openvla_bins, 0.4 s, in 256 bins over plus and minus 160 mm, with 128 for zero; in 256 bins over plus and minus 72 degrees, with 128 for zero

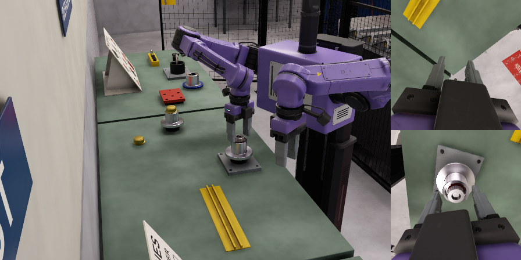R 151 17 1430, 3 90 44, -79 29 -54, 62. L 240 73 1089, 4 90 44, 67 -35 65, 42. Base. Camera 766, -4 -90 -44

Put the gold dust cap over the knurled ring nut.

123 109 121 128 110 118 168 128 128 128 128 128 128 113 128 128 128
